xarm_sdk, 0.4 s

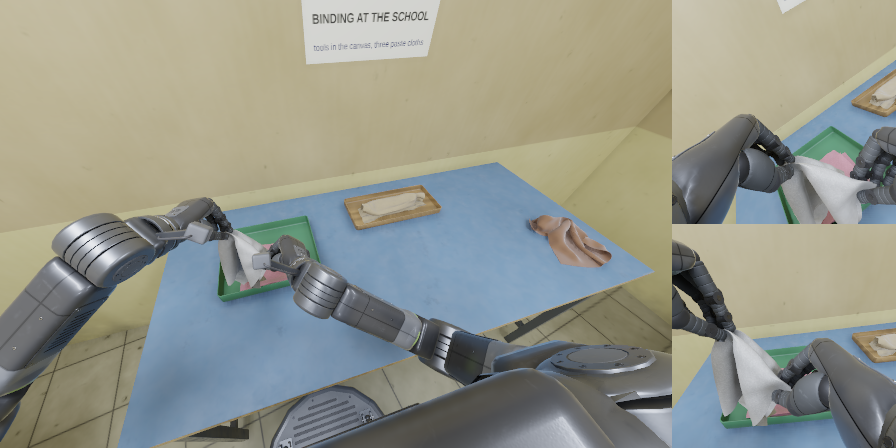R 415 49 215, 34 63 -70, 93 -35 13, 0, tips 15 36 125, 21 52 126, 4 50 126, -13 47 122, -28 49 109. L 457 120 297, 26 -25 -93, -93 19 -31, 1, tips 13 -39 124, 21 -52 126, 4 -57 124, -12 -59 121, -27 -49 109. Base. Camera 69 -21 673, 66 -19 -72, -27 -96 0
right.set_servo_cartesian([415.0, 49.3, 214.5, 169.3, -44.4, 76.9])
right.set_gripper_position(0)
right.move_thumb(14.6, 35.9, 125.4)
right.move_index(20.7, 51.8, 126.0)
right.move_middle(4.2, 49.8, 126.2)
right.move_ring(-12.8, 46.9, 121.9)
right.move_little(-27.8, 48.5, 109.2)
left.set_servo_cartesian([457.3, 120.2, 296.5, -161.7, -10.9, -105.1])
left.set_gripper_position(8)
left.move_thumb(12.5, -38.7, 124.2)
left.move_index(20.7, -51.9, 126.1)
left.move_middle(4.5, -57.4, 124.1)
left.move_ring(-12.4, -58.6, 120.9)
left.move_little(-27.2, -49.3, 109.3)
base.move(0.0, 0.0, 0.0)

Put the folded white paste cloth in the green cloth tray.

right.set_servo_cartesian([417.2, 33.3, 226.0, 166.8, -37.8, 83.8])
right.move_thumb(17.6, 60.8, 115.7)
right.move_index(19.6, 37.3, 120.1)
right.move_middle(4.7, 42.0, 122.2)
right.move_ring(-12.8, 47.3, 121.9)
right.move_little(-27.8, 49.2, 109.2)
left.set_servo_cartesian([449.7, 121.7, 294.5, -161.7, -10.9, -105.1])
left.set_gripper_position(0)
left.move_thumb(17.1, -55.9, 118.1)
left.move_index(20.3, -37.7, 120.1)
left.move_middle(4.6, -55.7, 123.2)
left.move_ring(-12.4, -59.0, 120.9)
left.move_little(-27.1, -49.3, 109.3)
base.move(0.1, 0.1, 0.0)
